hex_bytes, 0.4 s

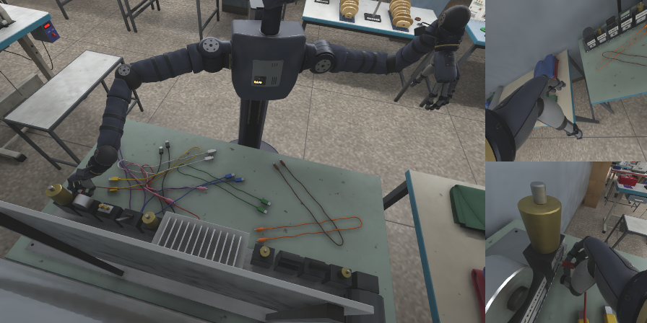R -570 837 392, -12 86 -49, -98 -2 21, 0, tips 15 36 104, 19 56 107, 7 45 63, -11 43 55, -22 42 50. L 641 486 639, 0 100 0, -6 0 100, 96, tips 15 12 123, 21 -106 124, 4 -106 125, -13 -107 122, -28 -104 102. Base. Camera 862, 4 82 57, 100 -5 0

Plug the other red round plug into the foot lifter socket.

8107FB814800800800FEE8107FD80D800800800800800800800800800800800800800800800800800800000800800800800800800800800800800800800800800800800800800
